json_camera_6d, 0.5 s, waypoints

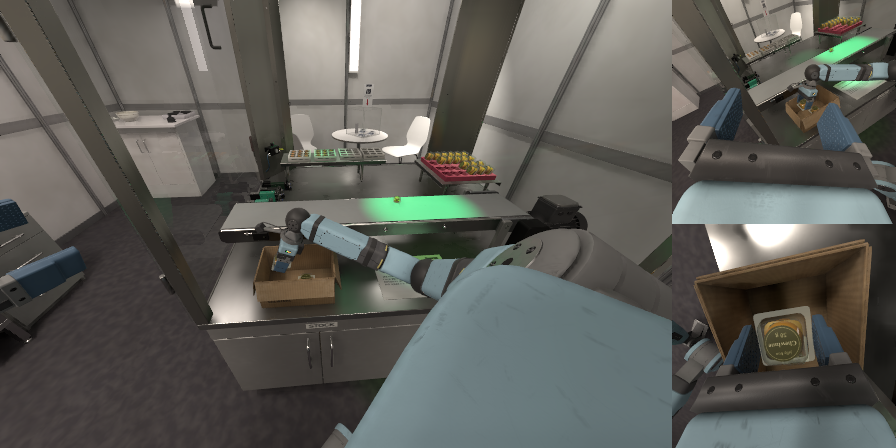R -183 123 754, -41 77 49, -8 -56 82, 63. L -363 18 271, 39 -47 80, 83 55 -8, 94. Camera 1318, 0 -82 -57
{"right": {"position": [-0.183, 0.123, 0.754], "rotation": [-0.910, -0.296, -0.291, -0.079, -0.564, 0.822], "gripper": 0.063}, "left": {"position": [-0.363, 0.018, 0.271], "rotation": [0.403, -0.692, -0.600, 0.830, 0.552, -0.080], "gripper": 0.094}}

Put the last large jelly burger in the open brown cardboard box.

{"right": {"position": [-0.180, 0.198, 0.807], "rotation": [-0.909, -0.297, -0.292, -0.079, -0.566, 0.821], "gripper": 0.060}, "left": {"position": [-0.363, 0.018, 0.271], "rotation": [0.402, -0.692, -0.600, 0.830, 0.552, -0.080], "gripper": 0.094}}
